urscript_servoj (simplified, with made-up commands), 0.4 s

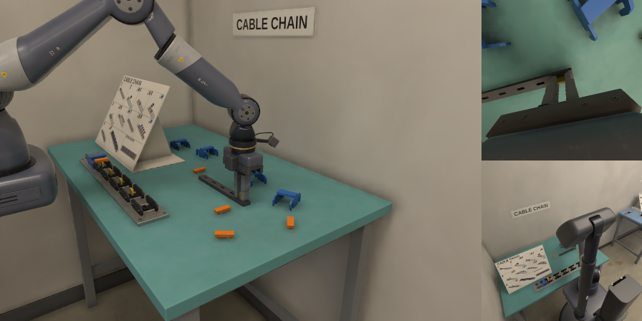R joints 25 66 63 0 51 -25, 571 -234 26, -1 0 -100, 0 -100 0, 15. Torso joints 538. Base. Camera 64 -901 414, 57 75 -33, 80 -60 1
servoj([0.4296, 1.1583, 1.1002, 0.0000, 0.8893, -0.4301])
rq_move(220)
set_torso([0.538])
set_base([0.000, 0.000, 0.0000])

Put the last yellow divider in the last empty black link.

servoj([0.4299, 1.1366, 1.1059, 0.0000, 0.9049, -0.4307])
rq_move(255)
